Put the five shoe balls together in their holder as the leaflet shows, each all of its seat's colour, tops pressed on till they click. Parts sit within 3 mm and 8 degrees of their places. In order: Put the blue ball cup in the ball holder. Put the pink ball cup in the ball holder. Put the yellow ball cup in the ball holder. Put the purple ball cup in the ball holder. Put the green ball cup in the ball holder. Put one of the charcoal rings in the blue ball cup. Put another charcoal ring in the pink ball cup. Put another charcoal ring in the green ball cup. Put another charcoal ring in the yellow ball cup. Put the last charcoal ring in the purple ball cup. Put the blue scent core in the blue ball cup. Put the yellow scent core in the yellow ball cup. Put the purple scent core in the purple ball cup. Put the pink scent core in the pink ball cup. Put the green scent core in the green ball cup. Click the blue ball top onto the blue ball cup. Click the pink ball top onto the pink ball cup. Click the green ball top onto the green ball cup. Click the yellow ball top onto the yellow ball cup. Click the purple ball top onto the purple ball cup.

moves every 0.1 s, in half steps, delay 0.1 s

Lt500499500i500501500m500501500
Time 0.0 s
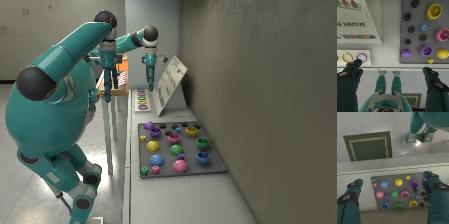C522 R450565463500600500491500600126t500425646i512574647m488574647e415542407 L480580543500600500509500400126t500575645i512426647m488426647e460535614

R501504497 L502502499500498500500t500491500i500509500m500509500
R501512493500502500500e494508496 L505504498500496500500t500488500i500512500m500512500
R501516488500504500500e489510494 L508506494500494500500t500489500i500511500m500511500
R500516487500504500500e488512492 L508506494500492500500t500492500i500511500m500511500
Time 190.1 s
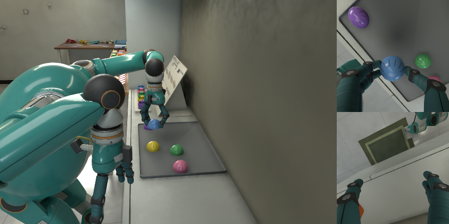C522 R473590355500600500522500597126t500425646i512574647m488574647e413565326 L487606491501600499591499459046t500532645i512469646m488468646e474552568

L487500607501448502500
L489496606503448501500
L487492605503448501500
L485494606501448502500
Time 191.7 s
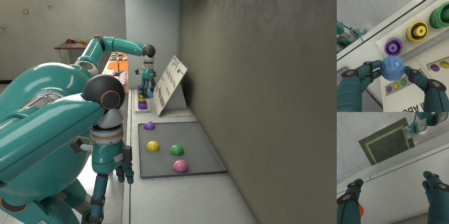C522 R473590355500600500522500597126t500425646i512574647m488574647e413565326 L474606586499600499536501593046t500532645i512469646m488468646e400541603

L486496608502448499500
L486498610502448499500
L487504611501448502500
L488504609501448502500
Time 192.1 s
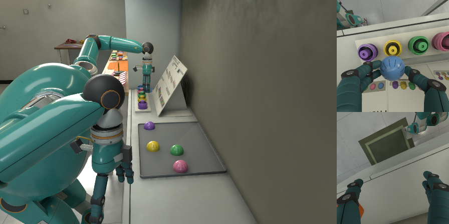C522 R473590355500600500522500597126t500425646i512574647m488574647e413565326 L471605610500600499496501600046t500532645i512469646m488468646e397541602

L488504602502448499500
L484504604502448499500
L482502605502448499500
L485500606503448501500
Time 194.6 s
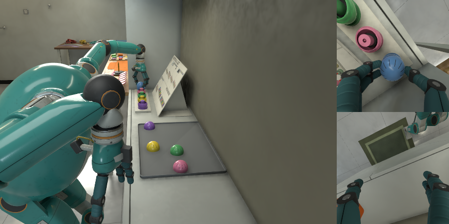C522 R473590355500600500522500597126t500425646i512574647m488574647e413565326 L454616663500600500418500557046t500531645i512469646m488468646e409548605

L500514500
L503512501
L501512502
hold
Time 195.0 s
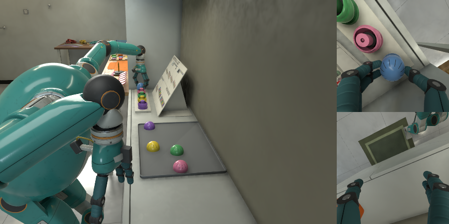C522 R473590355500600500522500597126t500425646i512574647m488574647e413565326 L454618663500600500418500557046t500531645i512469646m488468646e409549605

L500508500
L500500500
L498492501
L498492501
L498492501
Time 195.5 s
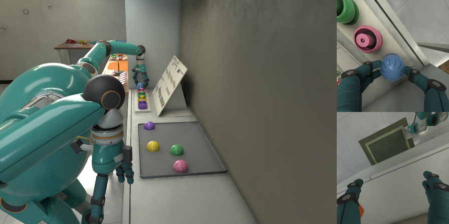C522 R473590355500600500522500597126t500425646i512574647m488574647e413565326 L454617663499600500418500557046t500531645i512469646m488469646e409549605

L500496500
hold
hold
L500508500t500492499i500507499m500507499
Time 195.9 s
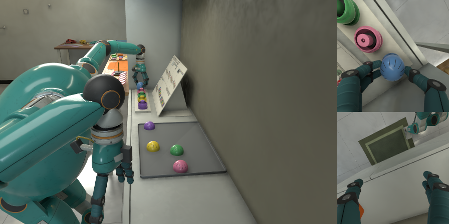C522 R473590355500600500522500597126t500425646i512574647m488574647e413565326 L454616663499600500418500557046t500531645i512469646m488469646e409548605

L500514500t500501500i500501500m500501500
L500512500t500501500i500498500m500498500
Lt500503500i500497500m500497500
L498504501t500503500i500496500m500496500
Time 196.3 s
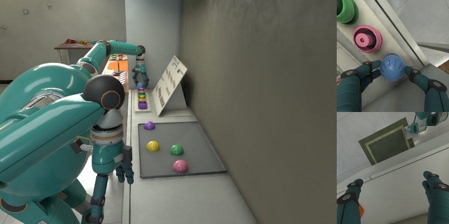C522 R473590355500600500522500597126t500425646i512574647m488574647e413565326 L454618663500600500418500557050t500534645i512467646m488466646e409549605

L498498501t500507500i500493500m500494500
L498484501i500493500m500493500
L499468498i500496500m500496500
L502454486500502500500
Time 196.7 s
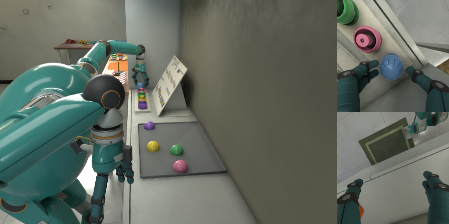C522 R473590355500600500522500597126t500425646i512574647m488574647e413565326 L454614663500600500418500557063t500540645i512460646m488460646e408548605

L505450467500508500500
L513460437500518500500
L522474409500526500500e447472489
L526486393500530500500
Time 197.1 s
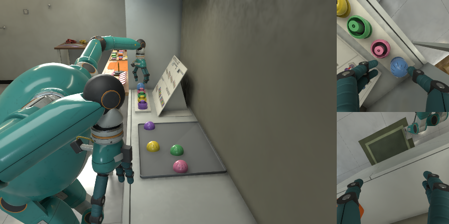C522 R473590355500600500522500597126t500425646i512574647m488574647e413565326 L457606650499600501426499567063t500540645i512460646m488460646e399542603

L531492389497532499500
L532500388498532501500
L537502388498530501500
L535504385498532501500
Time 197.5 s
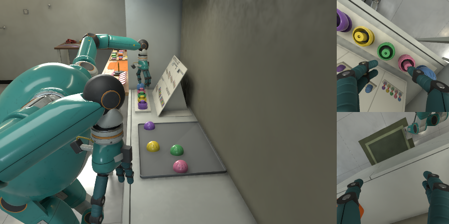C522 R473590355500600500522500597126t500425646i512574647m488574647e413565326 L464605625500600501444499583063t500540645i512460646m488460646e394539601

L533504384497532499500
L530502387497532499500
L529500390498532501500
L530500392498532501500
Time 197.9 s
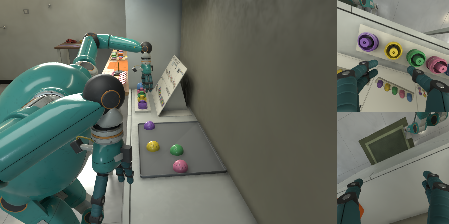C522 R473590355500600500522500597126t500425646i512574647m488574647e413565326 L471605600500600501466499594063t500540645i512460646m488460646e397539602

L530500392498530501500
L529500390498530501500
L532502387497532499500
L534502388497532499500
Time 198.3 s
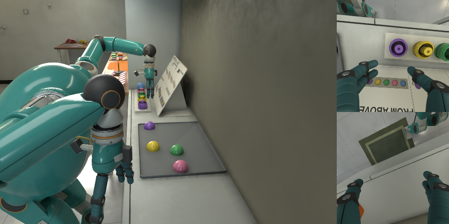C522 R473590355500600500522500597126t500425646i512574647m488574647e413565326 L477605575500600500490500599063t500540645i512460646m488460646e409543603

L536502387498532501500e593526497
L535500385500530500500e603520486
L533496384500530500500
L530496387498532501500
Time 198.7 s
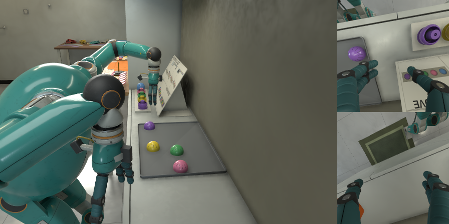C522 R473590355500600500522500597126t500425646i512574647m488574647e413565326 L485605550500600501514499599063t500540645i512460646m488460646e431549601

L531498389498532501500
L533502390499532498500
L532504388499530498500
L530504387500530500500
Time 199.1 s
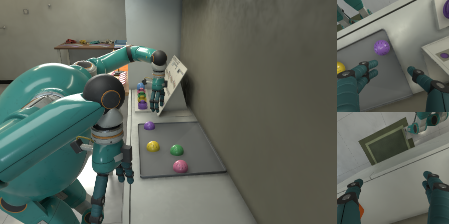C522 R473590355500600500522500597126t500425646i512574647m488574647e413565326 L492605525500600501537500593063t500540645i512460646m488460646e455553589

L530504387498532501500e590508417
L529502390497532499500e577504414
L530500392499532498500e569506411
L530500392499532498500e560500406
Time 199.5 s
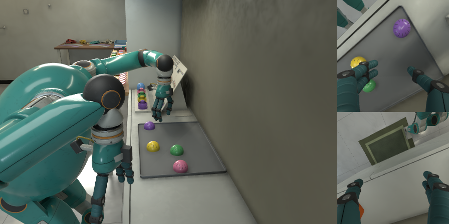C522 R473590355500600500522500597126t500425646i512574647m488574647e413565326 L499606500500600500559500581063t500540645i512460646m488460646e473555570

L530500392500532500500e554502401
L530498394500530500500e546504398
L532500393499530498500e537504397
L531500391497532499500e527498395
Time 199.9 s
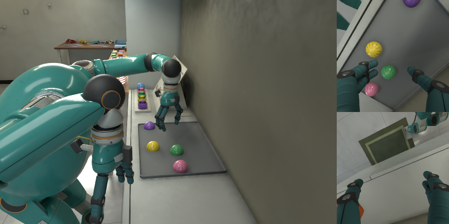C522 R473590355500600500522500597126t500425646i512574647m488574647e413565326 L506606476500600501576500565063t500540645i512460646m488460646e484556546

L529502390497532499500
L526502389499530498500
L523508393499530498500
L520522405499526498500
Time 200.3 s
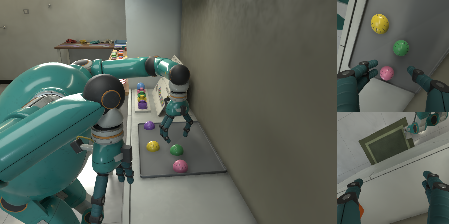C522 R473590355500600500522500597126t500425646i512574647m488574647e413565326 L512606452499600501590500544063t500540645i512460646m488460646e486555521

L517540422499520498500
L512544455497512499500
L506540484497506499500
L502524499
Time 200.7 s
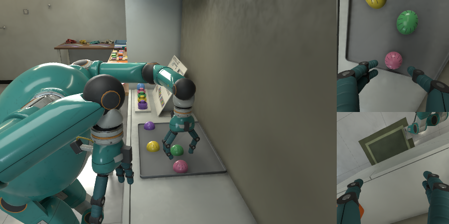C522 R473590355500600500522500597126t500425646i512574647m488574647e413565326 L514615440499600500594501535063t500540645i512460646m488460646e485560509

L500508500499500498500
hold
hold
hold
hold
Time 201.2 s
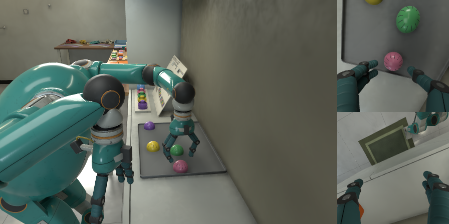C522 R473590355500600500522500597126t500425646i512574647m488574647e413565326 L514616440500600500594500535063t500540645i512460646m488460646e485560509

hold
L502514499
L503528501
L501534502
L500534500
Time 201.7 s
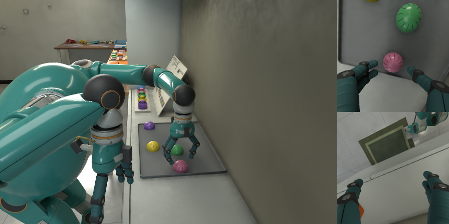C522 R473590355500600500522500597126t500425646i512574647m488574647e413565326 L514620441500600500594500535063t500540645i512460646m488460646e485563509

L500530500
L503522501
hold
L500504500
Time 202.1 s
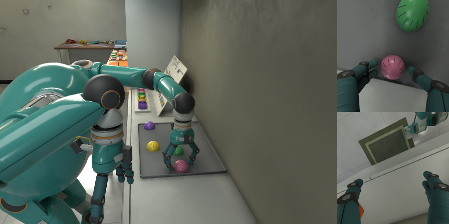C522 R473590355500600500522500597126t500425646i512574647m488574647e413565326 L515626441500600500594500535063t500540645i512460646m488460646e485566509

hold
L500500500
Lt500496500i500504500m500504500
L502500499t500495500i500505500m500505500
L502502499m500505500
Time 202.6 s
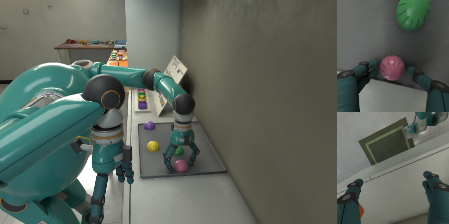C522 R473590355500600500522500597126t500425646i512574647m488574647e413565326 L515626441500600500594500535061t500539645i512462646m488461646e485566509

L500504500t500495500i500505500m500505500
L501504502t500496500i500505500m500505500
L501504502t500496500i500505500m500505500
Lt500499500i500505500m500505500
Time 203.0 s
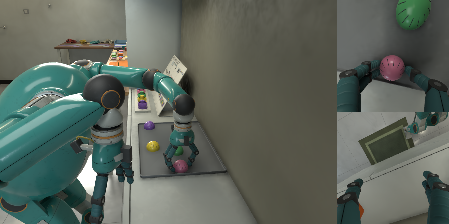C522 R473590355500600500522500597126t500425646i512574647m488574647e413565326 L515627441500600500594500535050t500534645i512467646m488466647e485566509

Lt500497500i500502500m500502500
L503502501t500491498i500506499m500506499
Lt500484497i500510498m500511498
Lt500483496i500512497m500512497
L497488499t500483496i500513497m500514497
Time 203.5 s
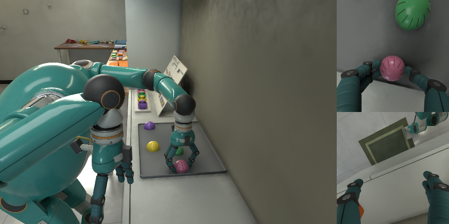C522 R473590355500600500522500597126t500425646i512574647m488574647e413565326 L515627441500600500594500535047t500532645i512468646m488468646e485566509

L497470497i500514497
L499456498
L501454497
L501470497
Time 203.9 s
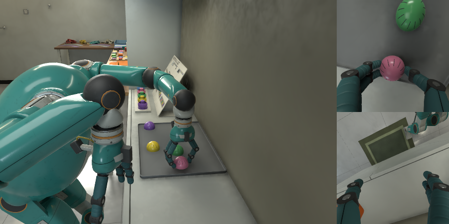C522 R473590355500600500522500597126t500425646i512574647m488574647e413565326 L515620440500600500594500535046t500532645i512469646m488468646e485562509

hold
hold
L500500500
L499496503
L498474505
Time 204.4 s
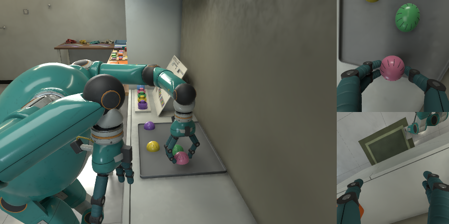C522 R473590355500600500522500597126t500425646i512574647m488574647e413565326 L515617440500600500594500535046t500532645i512469646m488468646e485561509

L496452515
L489448543
L481456575
L475474595
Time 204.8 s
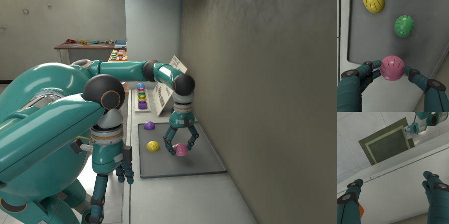C522 R473590355500600500522500597126t500425646i512574647m488574647e413565326 L513608447500600500594500535046t500532645i512469646m488468646e486555519

L474488602
L470498604
L469502605
L470504604
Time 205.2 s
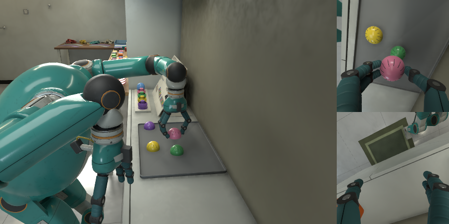C522 R473590355500600500522500597126t500425646i512574647m488574647e413565326 L507605469501600500594499535046t500532645i512469646m488468646e484555544

L470502602
L471502599
L472500598
L473500596
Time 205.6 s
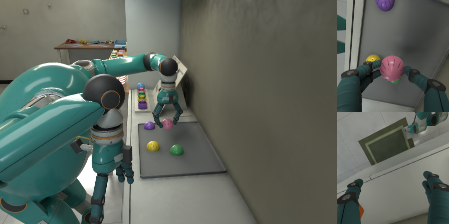C522 R473590355500600500522500597126t500425646i512574647m488574647e413565326 L500606492501600500594500535046t500532645i512469646m488468646e476556566

L474500593
L469498596
L463496603
L467496605
